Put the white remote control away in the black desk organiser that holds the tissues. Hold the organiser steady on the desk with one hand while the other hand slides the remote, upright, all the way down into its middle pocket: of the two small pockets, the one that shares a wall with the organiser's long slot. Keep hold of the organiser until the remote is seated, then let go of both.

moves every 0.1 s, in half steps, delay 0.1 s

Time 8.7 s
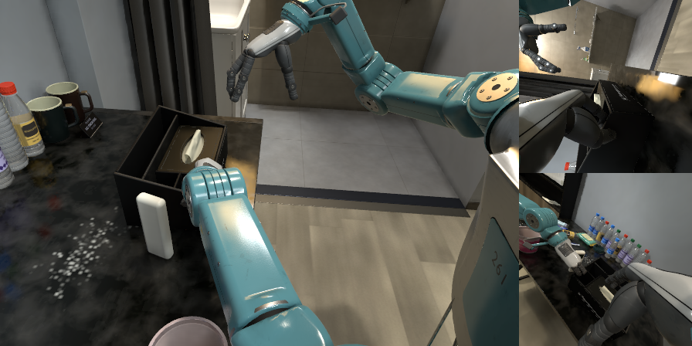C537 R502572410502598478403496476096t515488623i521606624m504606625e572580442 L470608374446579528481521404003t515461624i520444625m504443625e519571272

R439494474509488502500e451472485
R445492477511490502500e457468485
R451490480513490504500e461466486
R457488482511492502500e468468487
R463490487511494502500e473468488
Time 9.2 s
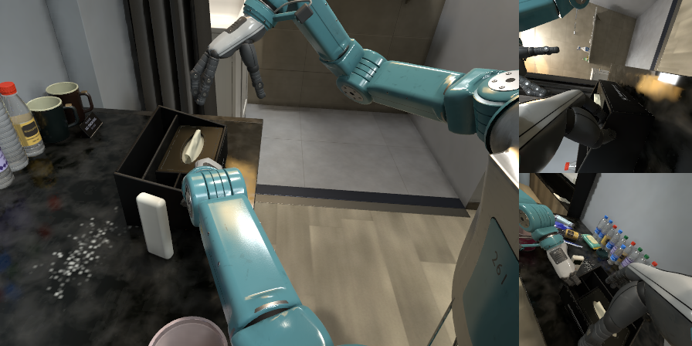C537 R488571405503599487406498467096t515488623i521606624m504606625e559572438 L470608374446579528481521404003t515461624i520444625m504443625e519571272

R470490491510496504500e481472491 Lt501484495m500506497
R478490494510498504500e487478493
R484492496507498501500e488484495
R489496498504498501500e493490496
hold
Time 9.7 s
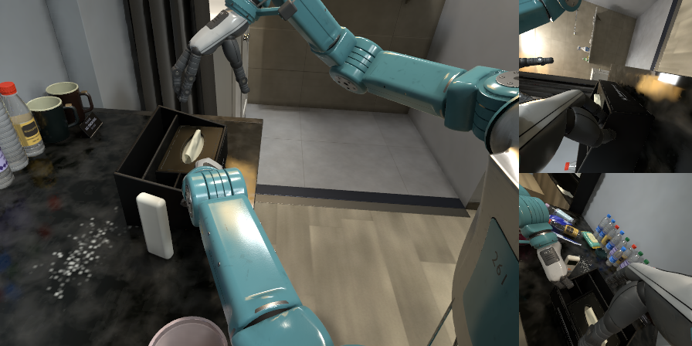C537 R480568403502600496407500463096t515488623i521606624m504606625e553565435 L470608374446579528481521404003t515461625i520444625m504443625e519571272

hold
hold
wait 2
R497500497500498500500t500506501i500494501m500494500
R491500492500496500500t500511501i500489501m500488500
R485498484500492500500t500511501i500488501m500488500
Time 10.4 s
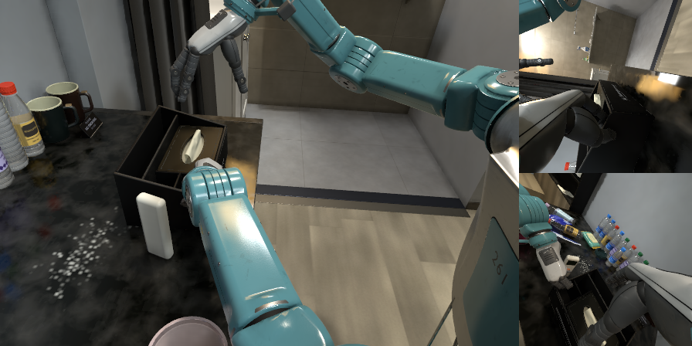C537 R480568403501600497407500462096t515489623i521604625m504605625e552565435 L470608374446579528481521404003t515461625i520444625m504443625e519571272

R479498478500488500500t500512500i500488500m500488500
R476500470500484500500t500512500i500489500m500488500
R473500464500482500500t500512500i500489500m500488500
R471500460500482500500t500512500i500489500m500488500
R470502459500482500500t500505500i500498500m500499500
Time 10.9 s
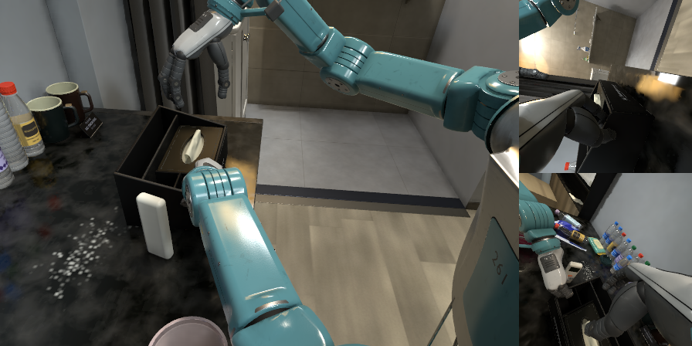C537 R474568396502600497413500451063t515508624i521585626m504586625e546564429 L470608374446579528481521404003t515461625i520444625m504443625e519570272

R471502457500480500500t501517498i500491499m500496499
R473502456500480500500t500501500i500497500m500497500
R477504454500480500500t500505499i500494499
R478508456500480500500t499495500i500501500
R480508454499480501500t500498500
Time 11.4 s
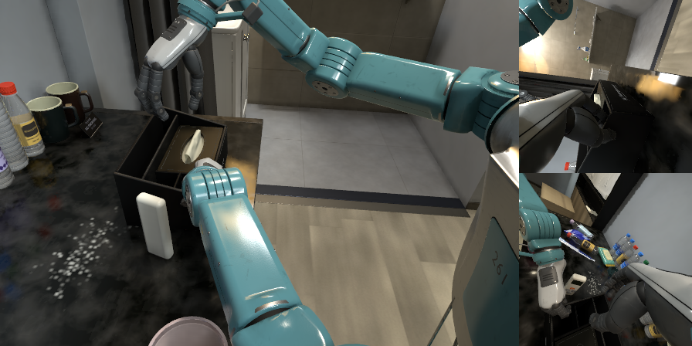C537 R467569384503600497423501436043t515519624i521576625m504578625e537562420 L470608374446579528481521404003t515461625i520444625m504443625e519570272

R480510454499480501500
R481512456500482500500
R484516455500482500500
R487520455500480500500
R488522457500480500500
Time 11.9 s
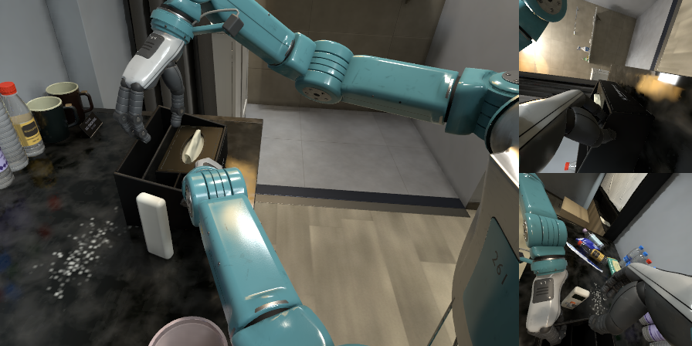C537 R461572372504600497436500423045t515517624i521577625m504577625e531561410 L470608374446579528481521404003t515461625i520444625m504443625e519570272

R488526459500480500500
R490530461500480500500
R494534465499482501500
R496534472499482501500
R498534482500484500500
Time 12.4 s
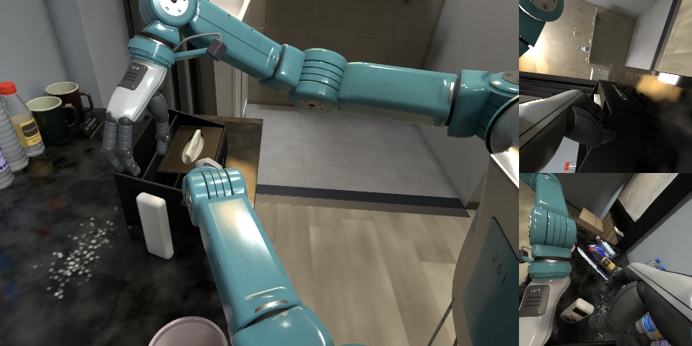C537 R459578362504600498450500414045t515517624i521577625m504577625e527562401 L470608374446579528481521404003t515461625i520444625m504443625e519570272

R499532486500486500500
R500524492500492500500
R501514496500494500500
R501508499
hold
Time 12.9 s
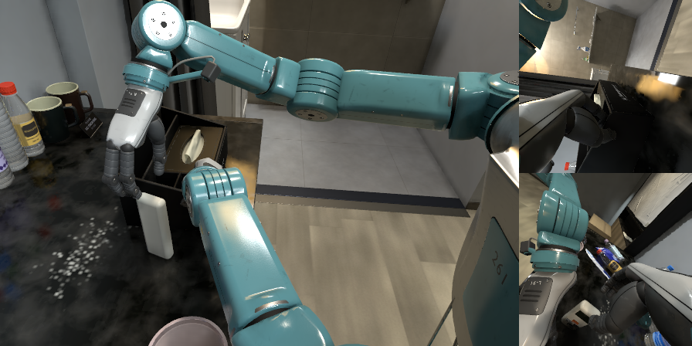C537 R458586358504600498461500408045t515517624i521577625m504577625e526565398 L470608374446579528481521404003t515461625i520444625m504443625e519571272

hold
hold
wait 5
R500504500t500504500i500496500m500496500
R500512500t500509499i500495499m500497499
R500520500t500501500i500499500m500498500
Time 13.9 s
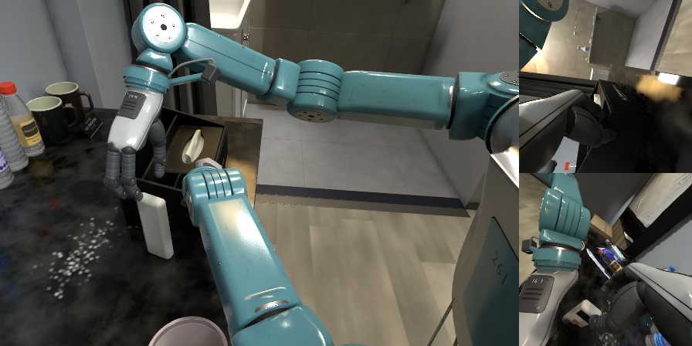C537 R458587358504600498461500408042t515518624i521575625m504576625e526565398 L470608374446579528481521404003t515461625i520444625m504443625e519571272

R500524500t500505500i500497500m500498500
R500526500t501514497i500490499m500494499
R500526500t500502500i500499500m500499500
R500526500t500496501
R500526500i500506501
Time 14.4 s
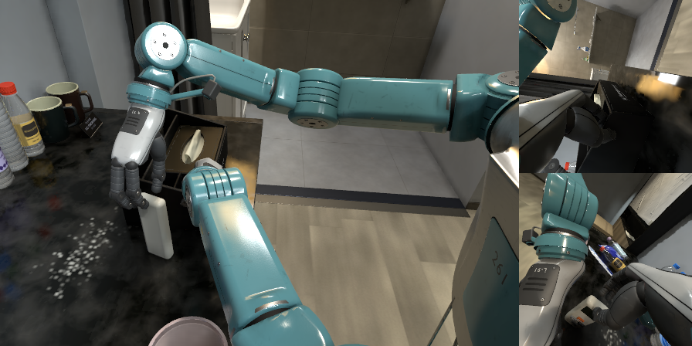C537 R458594358504600498461500408027t516528623i521569625m504571625e527569399 L470608374446579528481521404003t515461625i520444625m504443625e519571272

R500522500
R500516500
Rt500499500
hold
hold
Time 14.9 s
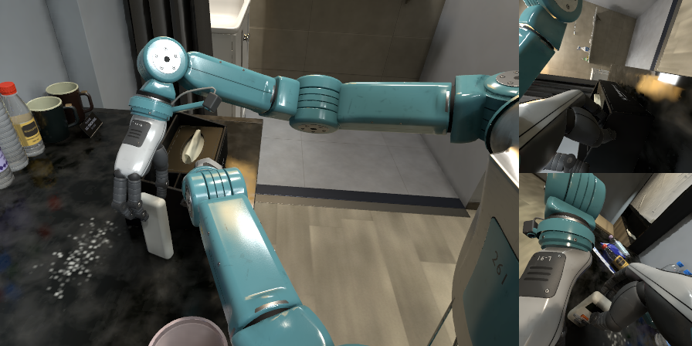C537 R458598358504600498461500408037t515521624i521573625m504573625e528572400 L470608374446579528481521404003t515461625i520444625m504443625e519571272

Rt500505500i500495500m500495500
hold
Ri500495500
Rt500504500i500495500m500495500
Rt500504500i500495500m500495500
Rt500504500i500495500
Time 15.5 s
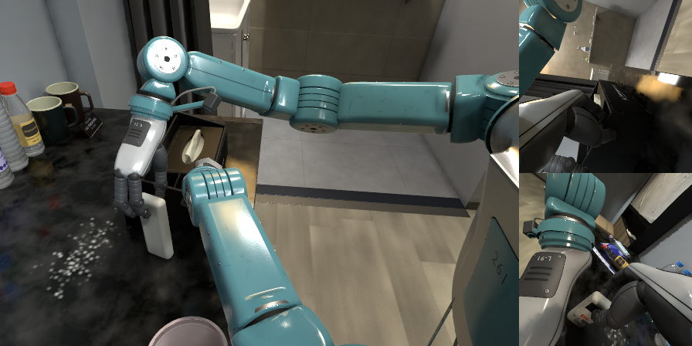C537 R458598358504600498461500408025t515527624i521567625m504567625e528572400 L470608374446579528481521404003t515461625i520444625m504443625e519571272

Rt500504500i500495500m500495500
Rt500504500i500495500m500495500
Rt500499500i500499500m500495500
Rt500505499i500497499m500500499
Rt501512496i500494497m500499498
Rt501520494i499490496m500497498
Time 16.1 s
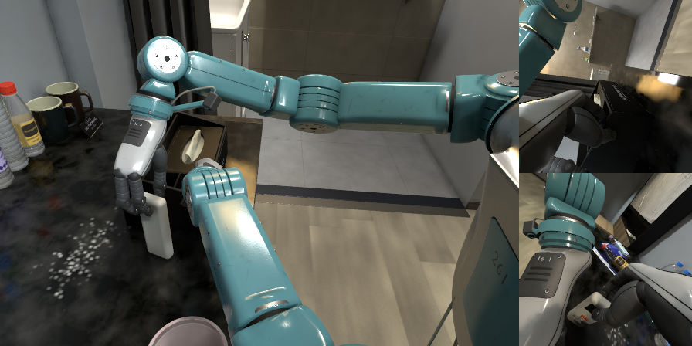C537 R458598358504600498461500408019t515528625i521562626m504561626e528572400 L470608374446579528481521404003t515461625i520444625m504443625e519571272

Ri499489496m500495498
Ri499488496m500494498
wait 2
R500498500t502517495
R500494500
R501488499e499488504
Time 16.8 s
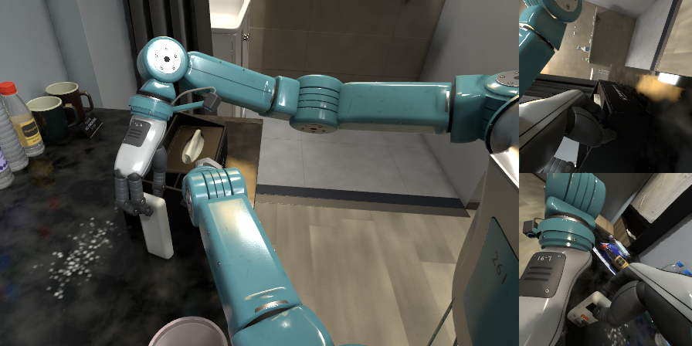C537 R458598358504600498461500408016t515531624i521561625m504562625e528572400 L470608374446579528481521404003t515461625i520444625m504443625e519571272

R501482499
R501476501
R500470500
R499466499
R500466500
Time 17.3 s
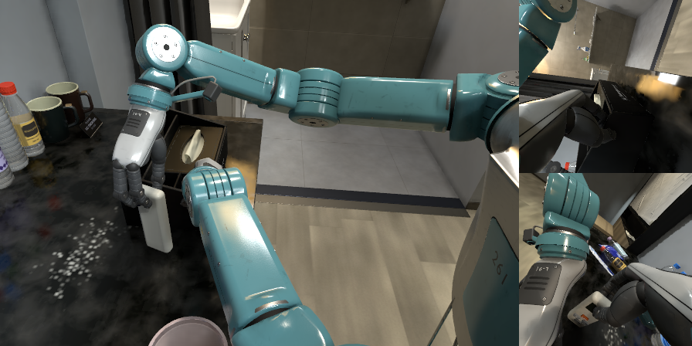C537 R459594358504600498461500408016t515531624i521561625m504562625e527568400 L470608374446579528481521404003t515461625i520444625m504443625e519570272

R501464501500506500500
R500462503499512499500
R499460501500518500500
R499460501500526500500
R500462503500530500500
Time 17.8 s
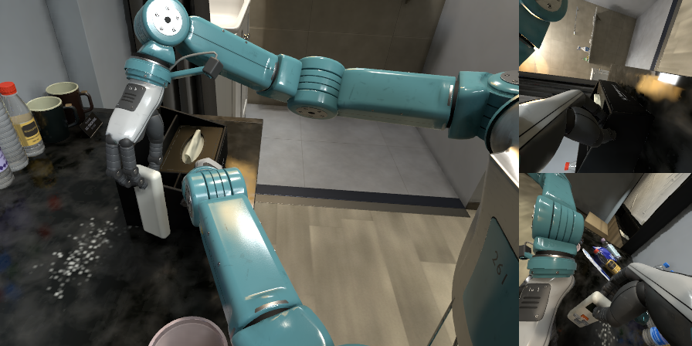C537 R459584358505600497456500410016t515531624i521561625m504562625e527564400 L470608374446579528481521404003t515461625i520444625m504443625e519570272

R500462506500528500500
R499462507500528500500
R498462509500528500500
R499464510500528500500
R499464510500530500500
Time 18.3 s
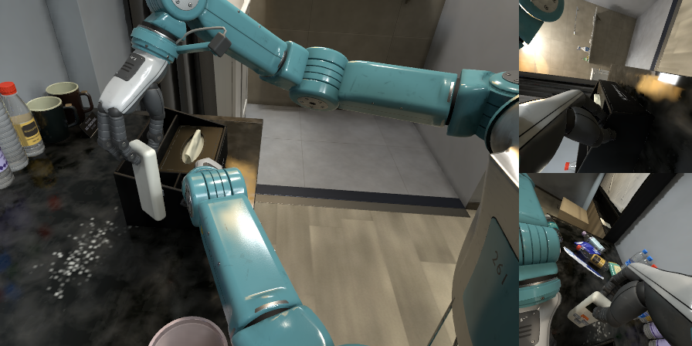C537 R458573360504600496432500427016t515531624i521561625m504562625e528561403 L470608374446579528481521404003t515461625i520444625m504443625e519570272

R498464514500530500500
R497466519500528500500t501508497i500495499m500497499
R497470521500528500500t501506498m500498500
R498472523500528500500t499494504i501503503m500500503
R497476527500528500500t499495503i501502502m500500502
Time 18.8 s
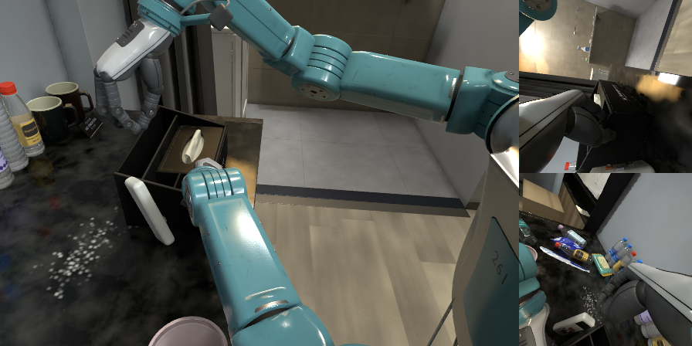C537 R458564364503600495415500447000t516543621i521553623m504556623e529556406 L470608374446579528481521404003t515461625i520444625m504443625e519571272

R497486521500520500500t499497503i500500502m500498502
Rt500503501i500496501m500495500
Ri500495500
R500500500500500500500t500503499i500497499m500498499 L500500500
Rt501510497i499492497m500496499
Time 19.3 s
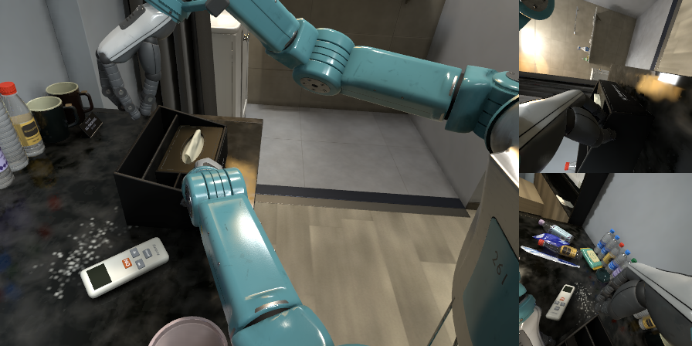C537 R457561368502600495408500460000t515541625i521553626m504553625e529555407 L470608374446579528481521404003t515461625i520444625m504443625e519571272

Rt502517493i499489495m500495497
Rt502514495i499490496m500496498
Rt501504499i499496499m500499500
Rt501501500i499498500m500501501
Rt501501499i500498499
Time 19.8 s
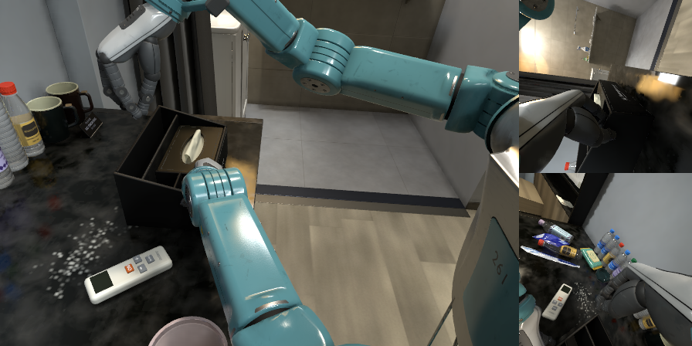C537 R457560368502600495408500460000t514543624i521552626m504550624e529555407 L470608374446579528481521404003t515461625i520444625m504443625e519571272

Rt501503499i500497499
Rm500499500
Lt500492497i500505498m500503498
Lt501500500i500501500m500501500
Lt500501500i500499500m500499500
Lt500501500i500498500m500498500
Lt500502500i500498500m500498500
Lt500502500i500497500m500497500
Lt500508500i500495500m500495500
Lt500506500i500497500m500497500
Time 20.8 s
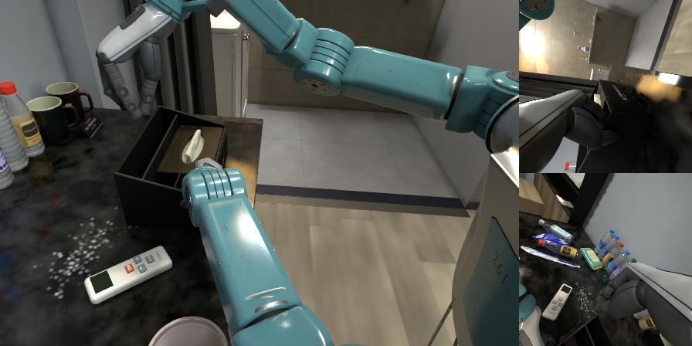C537 R457561368502600495408500460000t515542624i521552626m504550625e529555407 L470608374446579528481521404009t515464625i521440626m504440626e519571272

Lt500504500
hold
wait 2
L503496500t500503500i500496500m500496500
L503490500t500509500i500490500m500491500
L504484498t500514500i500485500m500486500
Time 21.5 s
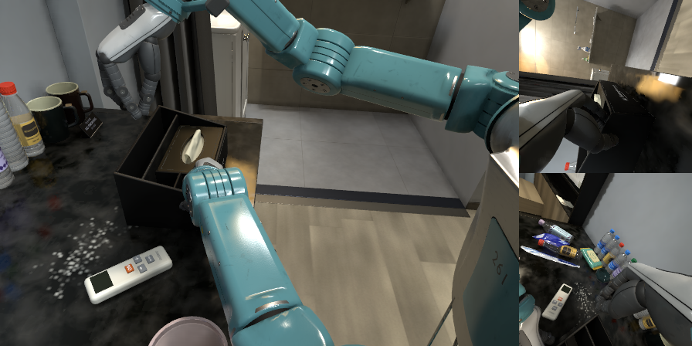C537 R457561368502600495408500460000t515542624i521552626m504550625e529555407 L470608374446579528481521404020t515471625i521436626m504436626e519570272

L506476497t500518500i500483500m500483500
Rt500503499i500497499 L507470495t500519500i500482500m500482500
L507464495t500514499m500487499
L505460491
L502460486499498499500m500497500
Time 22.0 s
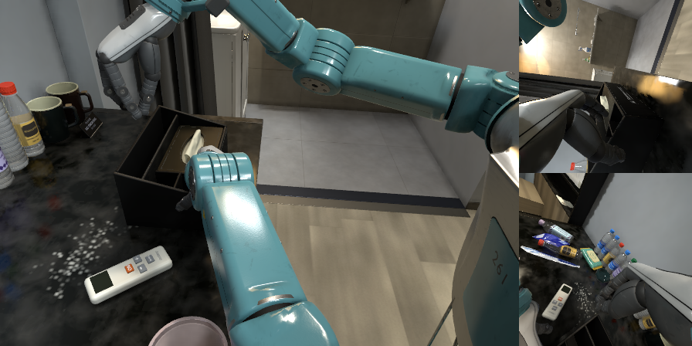C537 R457560368502600495408500460000t514542624i522552626m504550625e529555407 L472600373446579528481521404067t515494625i521412626m504412625e518567270

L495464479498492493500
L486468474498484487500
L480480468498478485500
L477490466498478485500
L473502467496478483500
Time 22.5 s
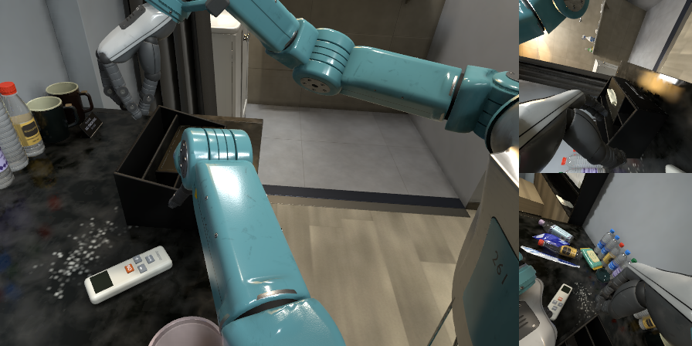C537 R457560368502600495408500460000t514542624i522552626m504550625e529555407 L469593366450584521495521402070t515496624i521411626m504411625e517561266

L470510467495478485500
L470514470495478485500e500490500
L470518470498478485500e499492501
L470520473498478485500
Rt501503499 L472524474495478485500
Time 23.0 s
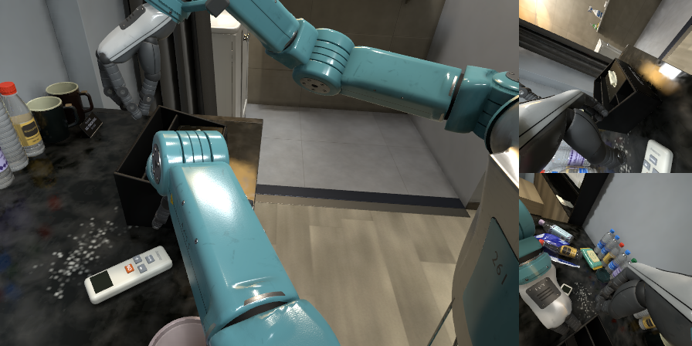C537 R457561368502600495408500460000t514542624i522552626m504550625e529555407 L462596357461591509517517403070t515496624i521411626m504411625e517559266

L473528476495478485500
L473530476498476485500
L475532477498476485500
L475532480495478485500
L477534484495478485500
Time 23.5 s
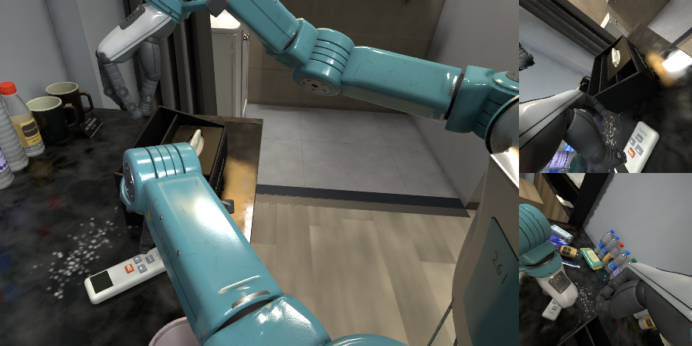C537 R457560368502600495408500460000t515542624i522552626m504550625e529555407 L455604350474597499539510409070t515496624i521411626m504411625e517561269

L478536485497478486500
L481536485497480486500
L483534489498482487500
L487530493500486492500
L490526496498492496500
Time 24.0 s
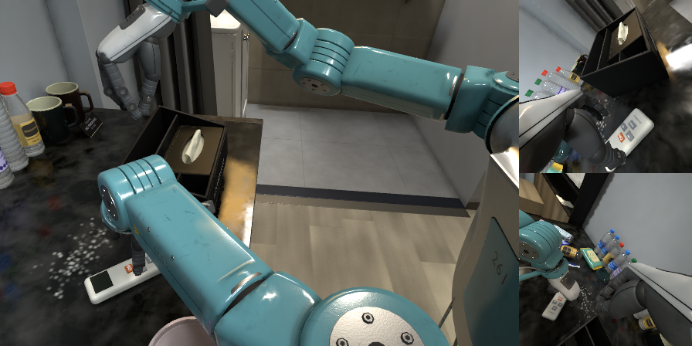C537 R457561368502600495408500460000t515542624i522552626m504550625e529555407 L450614346488599493556501417070t515496624i521411626m504411625e520563279

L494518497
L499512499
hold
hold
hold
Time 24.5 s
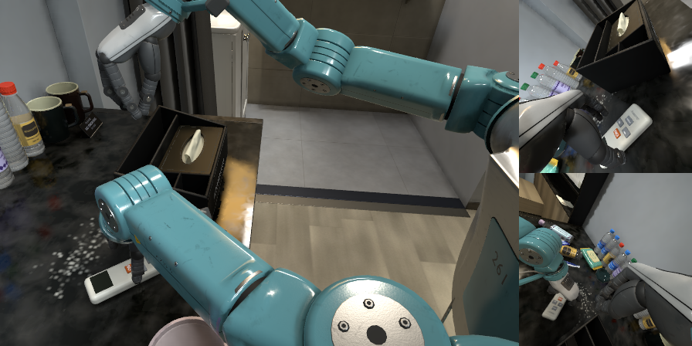C537 R457560368502600495408500460000t515542624i522552626m504550625e529555407 L450617346489599492558499418070t515496624i521411626m504411625e522565283

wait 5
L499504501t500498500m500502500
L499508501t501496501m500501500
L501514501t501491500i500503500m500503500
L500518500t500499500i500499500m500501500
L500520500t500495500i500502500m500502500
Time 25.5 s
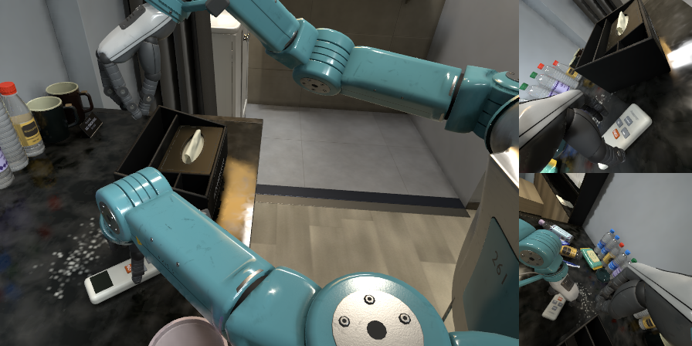C537 R457560368502600495408500460000t515542624i522552626m504550625e529555407 L449619346489599492558500418065t515492625i521412626m504412626e522566284

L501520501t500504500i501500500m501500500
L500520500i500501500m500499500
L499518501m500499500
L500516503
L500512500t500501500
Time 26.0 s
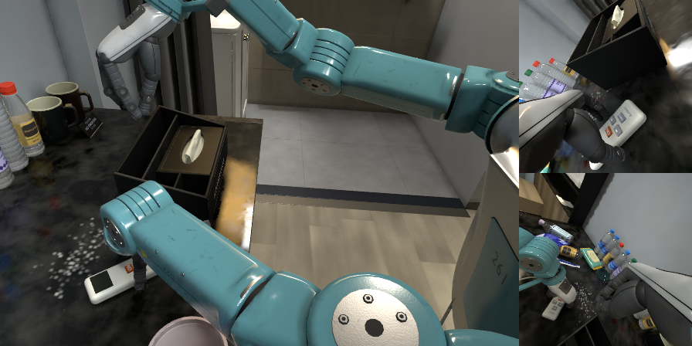C537 R457561368502600495408500460000t515542624i522552626m504550625e529555407 L449624346489599492558500418065t515493625i521413626m504412626e524568286

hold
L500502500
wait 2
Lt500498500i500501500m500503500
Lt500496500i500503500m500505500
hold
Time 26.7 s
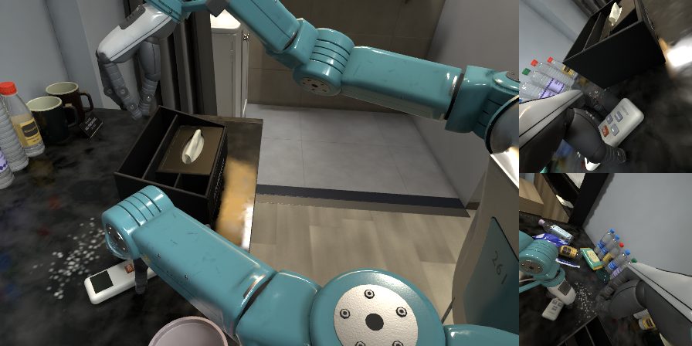C537 R457560368502600495408500460000t515542624i522552626m504550625e529555407 L449626346489599492558500418066t515493625i521413626m504413626e524569287

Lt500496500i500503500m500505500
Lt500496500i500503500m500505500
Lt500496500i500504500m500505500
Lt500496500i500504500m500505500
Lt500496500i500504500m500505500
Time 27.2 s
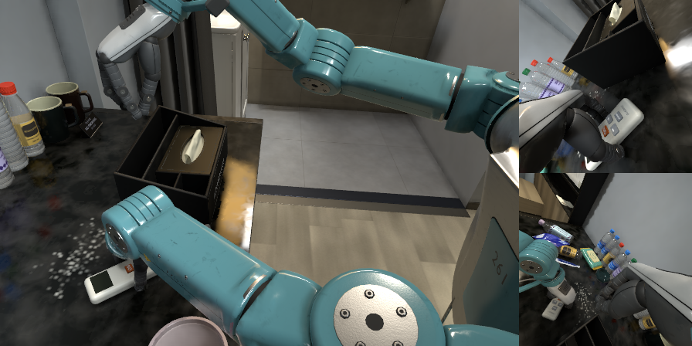C537 R457560368502600495408500460000t515542624i522552626m504550625e529555407 L449626346489599492558500418054t515487625i521418626m504421626e524569287

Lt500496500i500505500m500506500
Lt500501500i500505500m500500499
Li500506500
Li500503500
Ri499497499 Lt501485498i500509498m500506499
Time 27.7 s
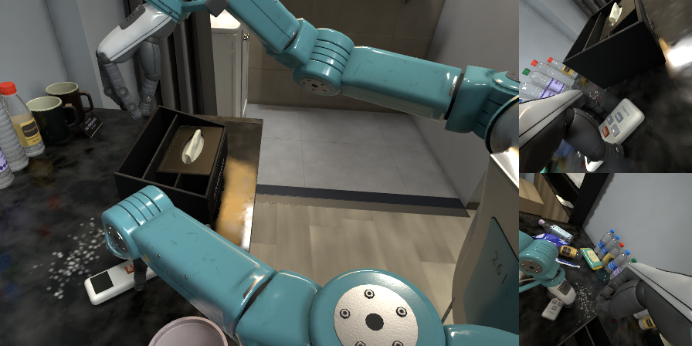C537 R457561368502600495408500460000t515542624i522552626m504550625e529555407 L449626346489599492558500418049t515487625i521424626m504423625e524569287

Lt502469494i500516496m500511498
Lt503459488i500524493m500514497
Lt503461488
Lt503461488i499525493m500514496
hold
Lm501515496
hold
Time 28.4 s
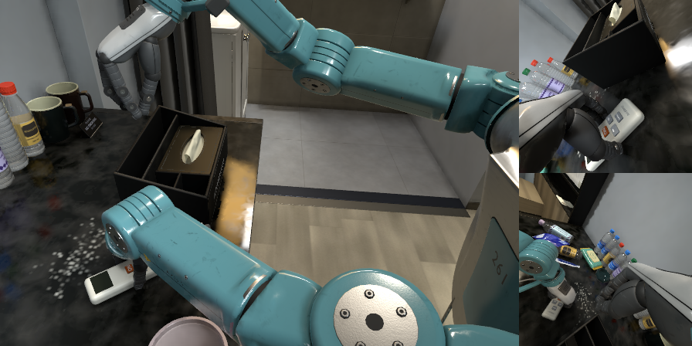C537 R457560368502600495408500460000t515542624i521552626m504550625e529555407 L449626346489599492558500418044t515484625i521425625m504425625e524569287

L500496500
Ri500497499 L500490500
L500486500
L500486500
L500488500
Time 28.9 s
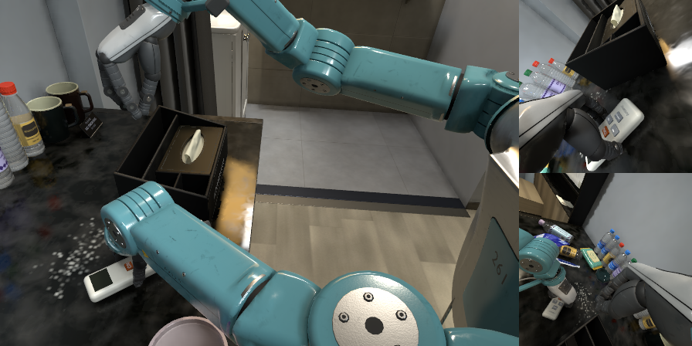C537 R457560368502600495408500460000t515542624i521552626m504550625e529555407 L449624346489599492558500418044t516484625i521426625m504425625e524568286

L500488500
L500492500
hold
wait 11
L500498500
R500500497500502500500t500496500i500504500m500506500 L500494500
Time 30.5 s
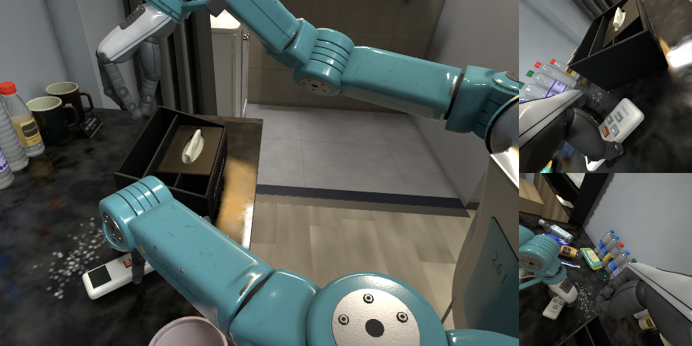C537 R457561368502600495408500460000t515542624i522552626m504550625e529555407 L449622346489599492558500418044t516484625i521426625m504425625e523567285

R501498496500504500500t500483501i501516502m500513501 L501490501499502504500
R500498494500506500500t500477500i501525501m500524501 L501488501498504509500
R500496494500506500500t500478500i500521500m500519500 L503488500495504514500
R500496492500508500500i499512498m500514499 L506486503494506522500e482488454
R501496490500510500500t501495500 L509482502493510526500
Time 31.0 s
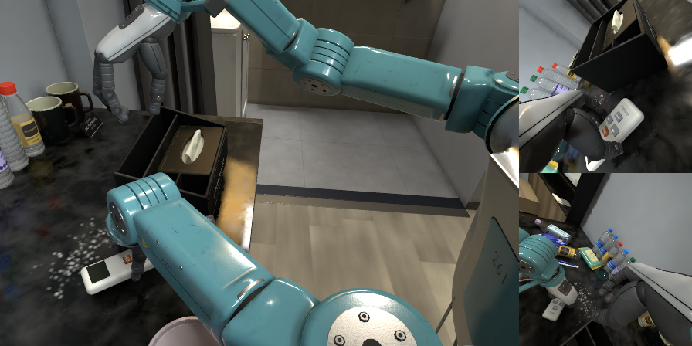C537 R457560367502600495407500463034t515523625i522573627m504571626e529554406 L450619346483598490556501417044t516484625i521426625m504425625e521567280

R501496490501510501500i499501499 L511482502491510527500
R502498489501510501500 L510482504491510527500
R502498489500510500500 L509482505490510529500e496502475
R502498489500510500500 L510482504491512530500e495516476
R501500487500510500500 L512484505491510530500e498518479
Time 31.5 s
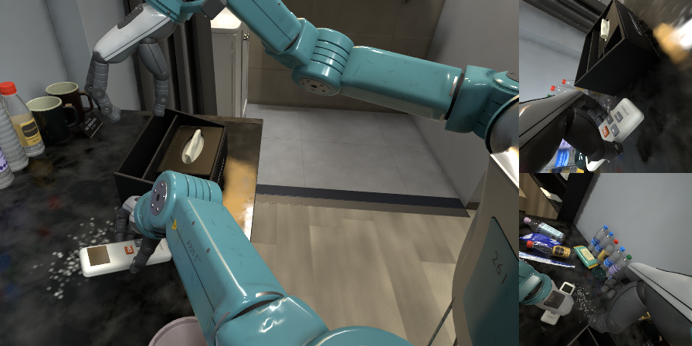C537 R457559365501600495404500471044t515518625i521576625m504576625e529554405 L451615347460590486548508413044t516484625i521426625m504425625e518564270

R501500487500510500500 L512482505490510532500
R502500489500510500500 L510482507490510532500
R504500490501510499500 L510484507490510532500
R504502490501510499500 L510484507490510529500
R502502489501510501500 L512484505490512529500
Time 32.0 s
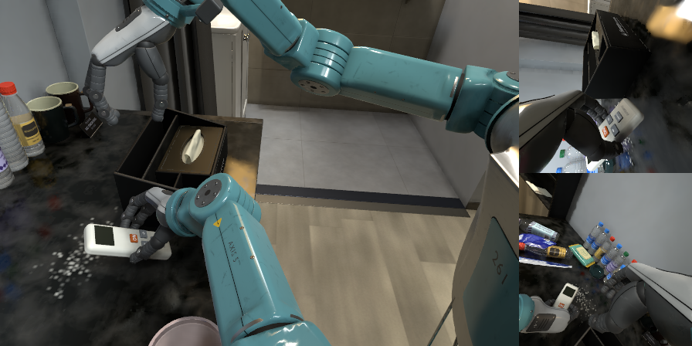C537 R458559361501600495402500480044t515518625i521576625m504576625e528554403 L453610348434574484537512408044t516484625i521426625m505425625e517566266

R502502489501510501500 L512484505490510532500
R502504489500512500500 L510486507490510532500
R502506489500512500500 L512486508491510530500
R504506490500510500500 L512486508491510530500
R504506490500510500500 L512486508491510530500
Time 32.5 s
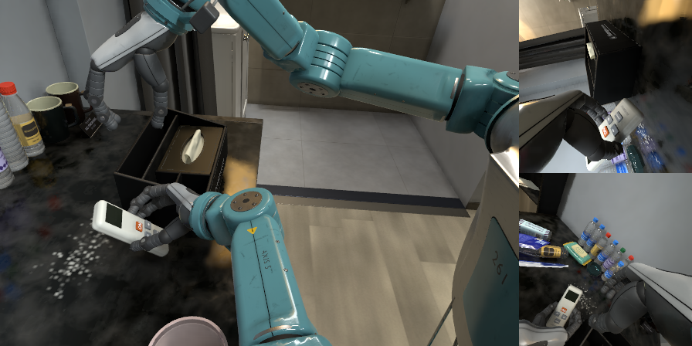C537 R458560358500600496400500492044t515518625i521576625m504576625e527554402 L455604350414548486523513403044t516484625i521426625m505425625e517568264

R502506491500510500500 L510486507489510530500e500500500
R501508493500510500500 L510486507490510532500
R503510494501510501500 L510486507490510532500
R503510494503510500500 L510490507490510529500
R501510496501508499500 L510488507491510530500
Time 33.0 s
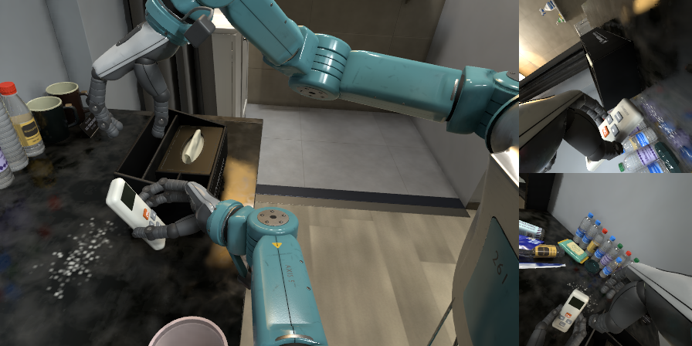C537 R459562356499600496400499501044t515518625i521576625m504576625e527555400 L458599353403521492510509401044t516484625i521426625m505425625e517570263

R501510496 L510488507491510530500
R501510499500502500500 L507488507491510527500e500498500
R501508499 L507490507491508524500e499496501
R500508500 L506490505494506522500e500500500
R500508500 L504494504495506517500e500502500
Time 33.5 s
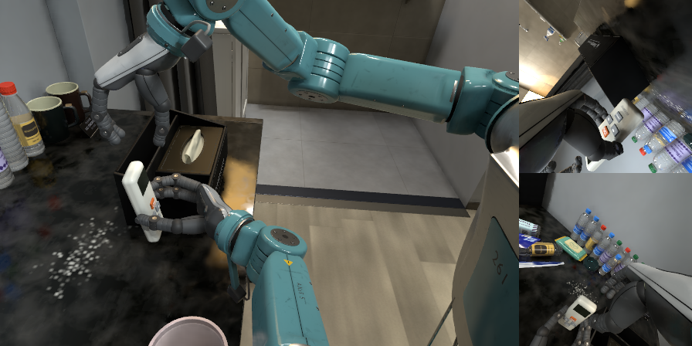C537 R459565355500600497400500505044t515518625i521576625m504576625e526556400 L460595355400495500500502400044t516484625i521426625m505425625e517571263

R500504500 L503494503496504513500
R500502500
L501498501500502503500t504462488m500515495
hold
L500500500499500501500
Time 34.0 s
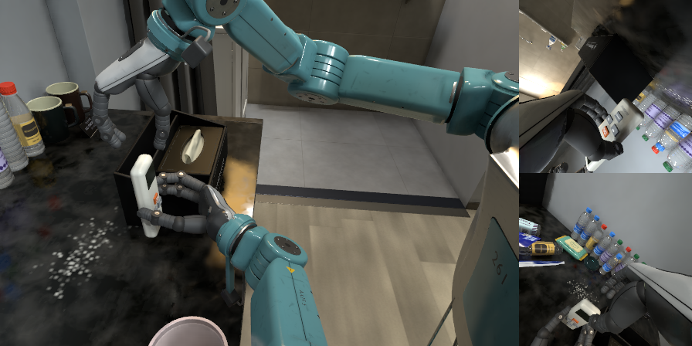C537 R459566355500600497400500505044t515518625i521576625m504576625e526557400 L461594356401485504496499400044t516484625i521426625m504425625e517571263

hold
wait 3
Lt501462488
hold
hold
R500506500t500503500i500498500m500498500
